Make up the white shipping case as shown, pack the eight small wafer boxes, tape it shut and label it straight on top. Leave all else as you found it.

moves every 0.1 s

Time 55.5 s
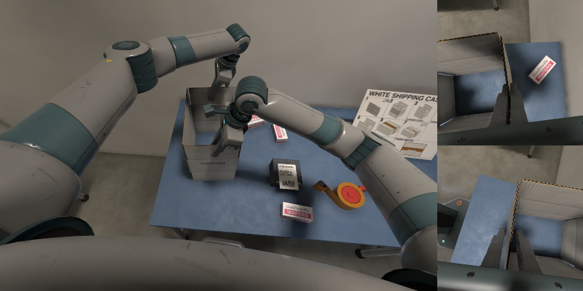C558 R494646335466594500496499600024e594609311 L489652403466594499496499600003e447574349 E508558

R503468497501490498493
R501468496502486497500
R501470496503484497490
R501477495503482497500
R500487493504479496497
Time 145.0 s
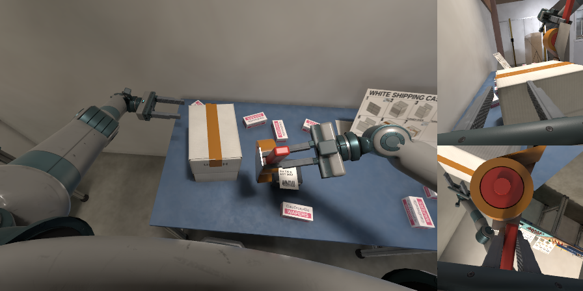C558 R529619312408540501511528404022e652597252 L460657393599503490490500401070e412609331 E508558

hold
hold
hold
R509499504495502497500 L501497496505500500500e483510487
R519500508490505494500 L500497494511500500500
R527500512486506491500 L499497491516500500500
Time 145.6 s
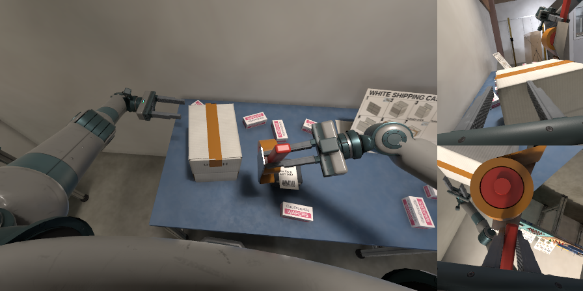C558 R532619313409542501509522403022e653595252 L460657393599504490489504401070e408611327 E508558

R529500512484507489500 L499497491518499500500
R530500513483507489500 L499497491519499500500
R531502513483507488500 L499498492519499500500
R532502513483507489500 L499498492519499500500
R532503513483507489500 L500497492519499500500
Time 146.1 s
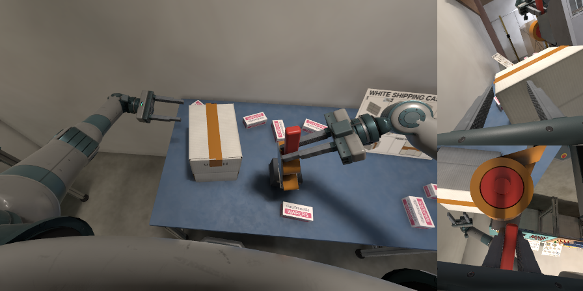C558 R544621319417556497501497400022e655588256 L460657390599507492490530405070e397617318 E508558

R533502513482507489500 L499498492520499500500
R533502512482507488500 L500498492520499500500
R533501512482507488500 L500498493520500500500
R532501513483507488500 L500498493519500500500
R532501512483507488500 L500498493519500500500
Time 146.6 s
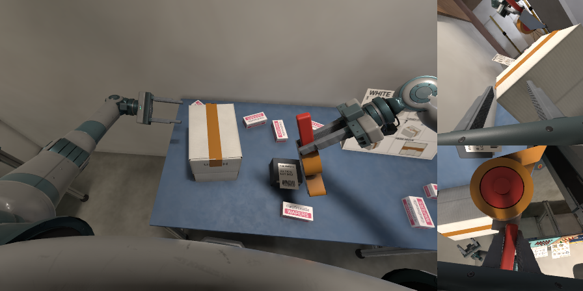C558 R558622324427567489488471405022e655583262 L460656388599510495490556418070e391620311 E508558

R533501512482507488500e496489521 L500499492519499500500
R533500511482507488500 L499498492519499499500
R532500511482507488500 L499498492519499499500
R529503510484509489500 L499497493519500500500
R527507508486512489500 L500497494519500500500
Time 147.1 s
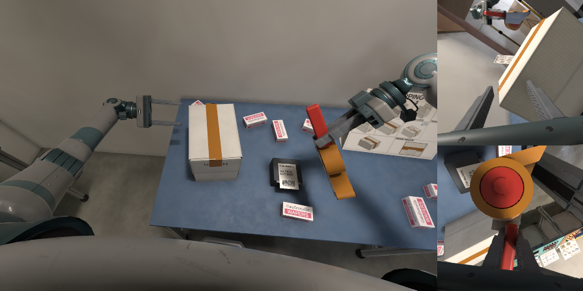C558 R572623330436574478472451417022e654579269 L460656385599510499491576436070e388623305 E508558

R525510507488514489500 L500497493520500500500
R525511506488515489500 L500498492520499500500
R526511506489516489500 L499498492520499500500
R526511506489516489500 L499498492519499500500e495504490
R527512506489516489500 L499498493519500500500
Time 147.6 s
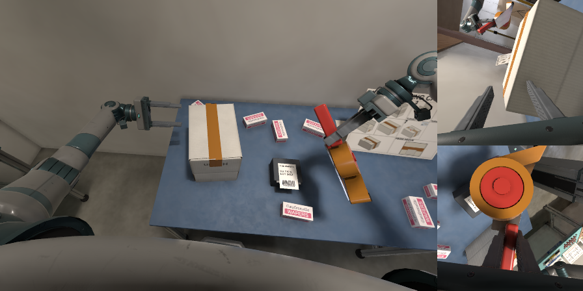C558 R581627333442578478451444433022e654577269 L460655383599511502491590457070e385626299 E508558

R526511505488515489500 L499498493519500500500
R527512505488515489500 L499498494519499500500
R527513505488515489500 L499498493519499500500
R527512506489516489500 L499497493519499500500
R527511506489516489500 L500498492519500500500
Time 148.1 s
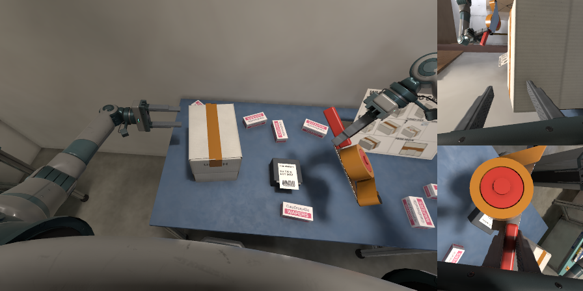C558 R594634336450583476428444458022e654576270 L460655380599510506491599486070e384628294 E508558

R526510506489515489500 L500498493519500500500
R526511506488515489500 L500499492519501501500
R526511506488515489500 L500499493518502501500
R526511506488516489500e494497515 L500499492518503502500
R527512505489516489500 L500499492518503502500
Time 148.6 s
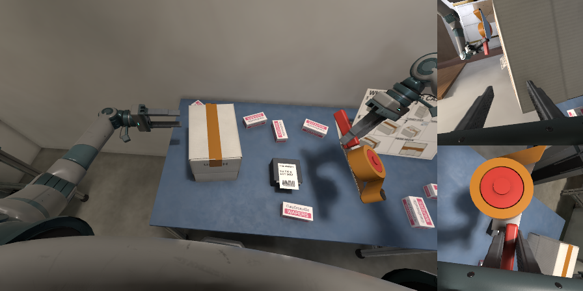C558 R605639339456586473414451484022e653576274 L460655378599510507490599513070e384630290 E508558

R527512505489516489500 L500498492518502502500
R527512504489515489500 L500499492518502502500
R526511505488515489500 L501499492518502502500
R524512501489517490500 L500499493518503502500
R522514497492519491500 L500499494517503502500e500501499
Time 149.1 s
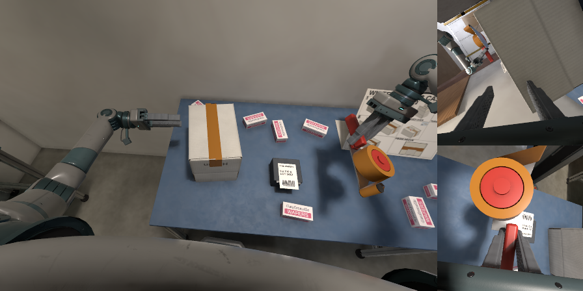C558 R616645341462587469407464512022e650576278 L460655375599511506487592538070e384632287 E508558

R522516491494520492500 L500499494517503502500
R523517488495521492500 L500499493518502502500
R524517487495521493500 L500499492518502502500
R524517489495522493500 L500499493518502502500
R524518490494521493500 L500499493518503502500
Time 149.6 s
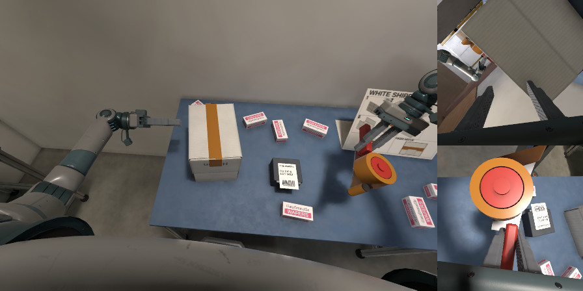C558 R626653338463589474412476542022e654576271 L461655373599513506486578561070e383633285 E508558

R523518491494521492500 L500499494518503502500
R523518490495521492500 L500499493518503502500
R524518489495522492500e503500492 L500499493517502501500
R524517488495522493500 L500499492517502501500
R525518487495521493500 L500499492518502502500
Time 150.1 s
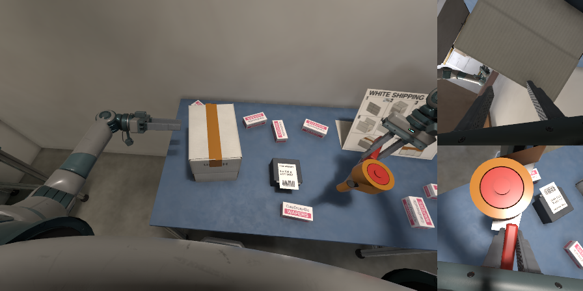C558 R635661335466592479426487566022e656577265 L461655371599514506487562577070e384634282 E508558

R522525488496521494500 L500499492518503502500
R519534488497520496500 L499499493518503502500
R516541488498520497500 L499499493518503502500
R516544488498519498500 L500499493518502502500e498503495
R516544488499519497500e497516498 L500498493518502502500
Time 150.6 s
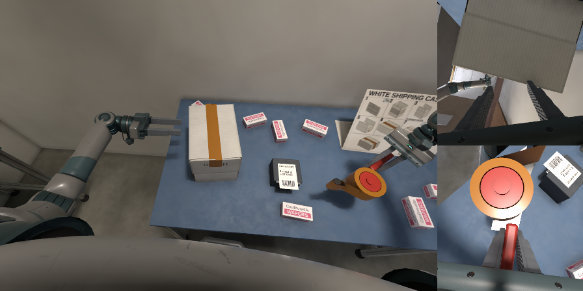C558 R644677330467593486451495587022e656581261 L461655368599516506489537592070e384636280 E508558

R516544488499519497500 L500499493517502502500
R516544488499519497500 L499499493518502502500
R515544487499519498500 L500499493518502502500
R515543488499519498500 L500499493518503502500
R515542488499519498500 L500499493517503501500
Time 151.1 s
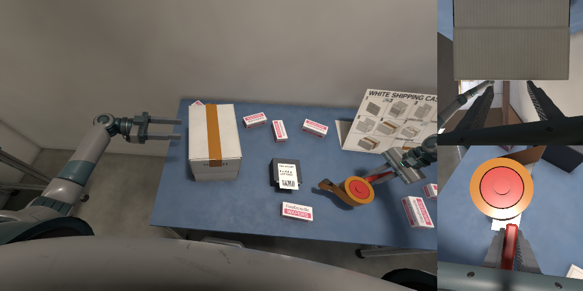C558 R651696325468595495477498597022e654588258 L462655366598517507491512599070e384637276 E508558

R511532491499515498500 L499500494513502501500
hold
R501504497
L498499499501500500500
R499497498499500501500
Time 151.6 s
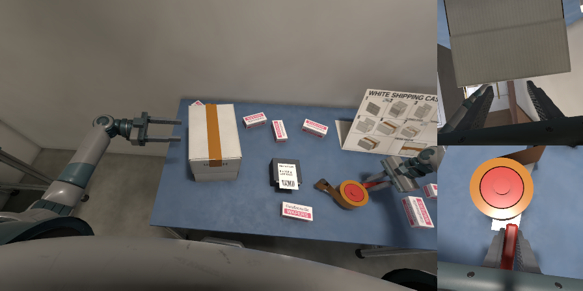C558 R654705323470595498490499599022e653592258 L462655364598517507492500600070e384637275 E508558

R499497499
R499497499499500502500
hold
R499497499
hold
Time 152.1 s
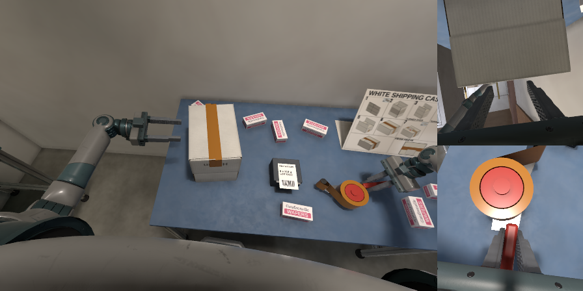C558 R654705323469595497490499599022e652593258 L462655364598518507492500600070e384637275 E508558

hold
L499499499
hold
R498496499 L498499500
L497500500
R498495499
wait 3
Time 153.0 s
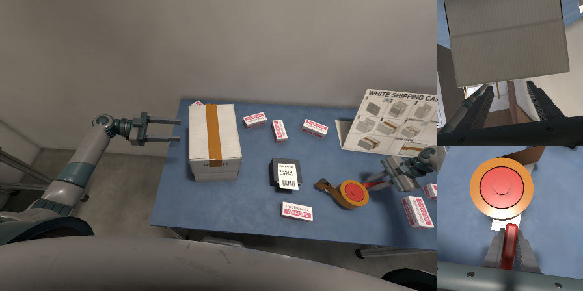C558 R654705323469595497490499599022e653593258 L461655365598517507492500600070e384637275 E508558

R498507499
R497516499
R497519499
R499514499
R499506499
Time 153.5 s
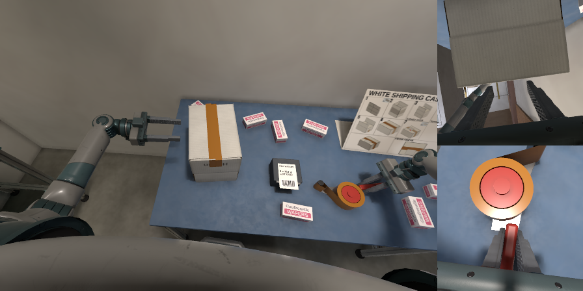C558 R654711323469595497490500599022e650597260 L461655365598518507492500600070e384637275 E508558

hold
hold
hold
hold
R499499499500500500528
L499499499
